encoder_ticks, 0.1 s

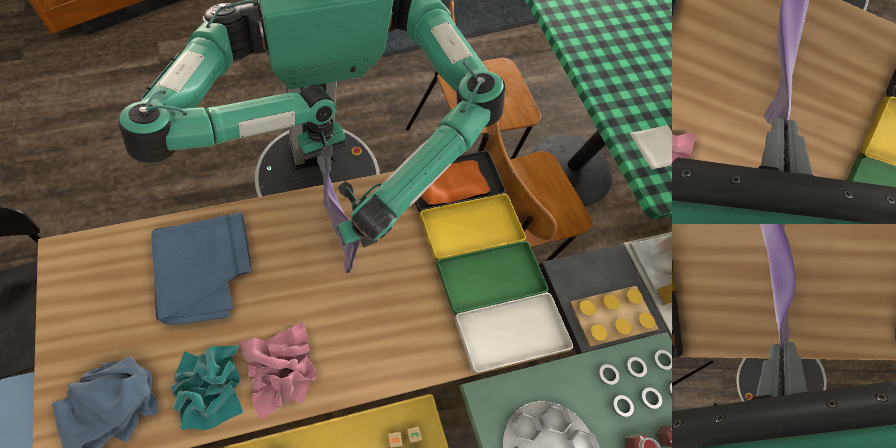R joints 106 32 -101 135 -97 79 95, 417 -76 238, 25 5 -97, 15 -99 -2, 3. L joints 101 5 -104 66 -61 89 -113, 622 -45 242, -26 -3 -97, -15 99 1, 3. Torso joints 656. Base. Camera 1034 -239 1293, -39 13 -91, 25 97 3
3255,2417,900,3582,945,2947,3123,3,3197,2105,865,2802,1352,3064,759,3,656,0,0,2048

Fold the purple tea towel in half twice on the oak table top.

3252,2453,905,3602,949,2930,3042,3,3207,2142,862,2864,1362,3043,847,3,656,0,0,2048
